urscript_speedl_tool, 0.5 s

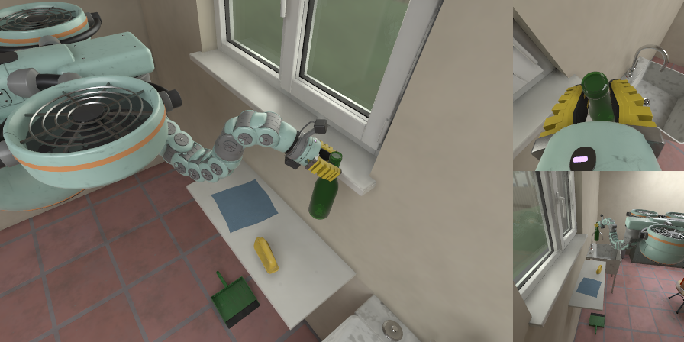R 195 494 506, 87 48 -13, -14 -1 -99, 29. Camera 1961, 1 71 70, 100 -2 0

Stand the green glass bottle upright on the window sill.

speedl(in_tool([0.158, -0.166, -0.018, 0.23, 0.00, -0.12]), a=5)
rq_move(240)
